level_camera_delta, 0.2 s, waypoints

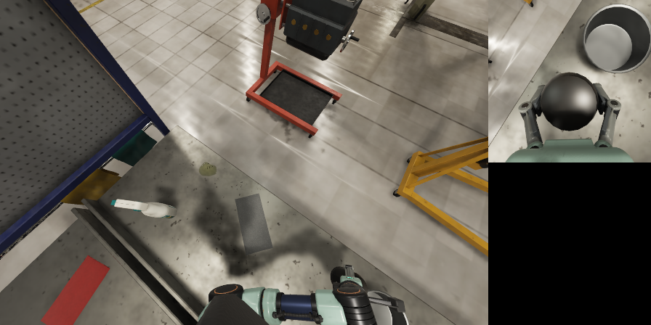R 355 659 -172, 49 87 -2, -4 0 -100, 76. Base. Head 37 69. Camera 1682, 0 93 36, 100 0 0

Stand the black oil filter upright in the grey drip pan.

R540497457500505499491 B500500500
